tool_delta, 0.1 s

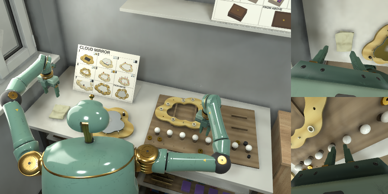R 332 1075 989, -1 100 0, 84 1 -54, 24. L -518 1022 1226, 1 100 0, 92 0 -40, 70. Base. Camera 1163, 1 65 76, 100 -2 0

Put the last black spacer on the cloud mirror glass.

R509551499499500492505 L500500501 B500500500
